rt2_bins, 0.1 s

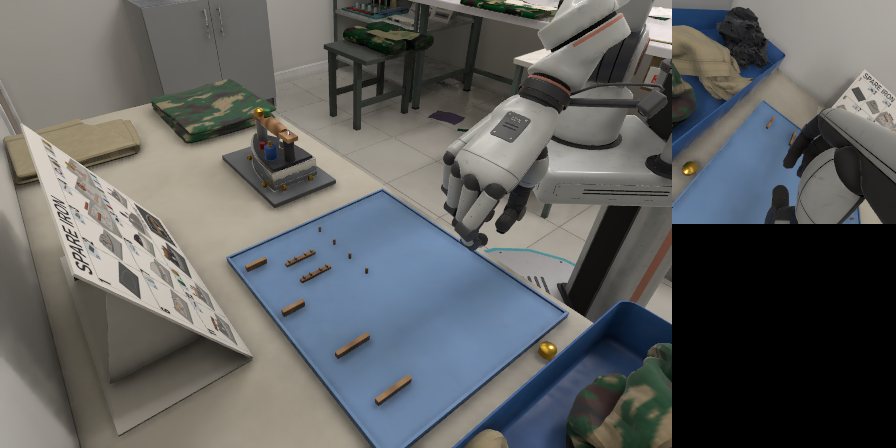R 361 452 141, 0 -1 -100, 75 66 0, 15, tips 24 41 155, 24 92 157, 8 62 105, -14 57 94, -30 55 84. Base. Camera 537 955 551, 7 -79 -61, -100 -8 -2

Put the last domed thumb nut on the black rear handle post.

0 115 141 123 128 128 128 228 128 128 128 128 128 128 128 128 128 128 128 128 128 128 128 128 128 128
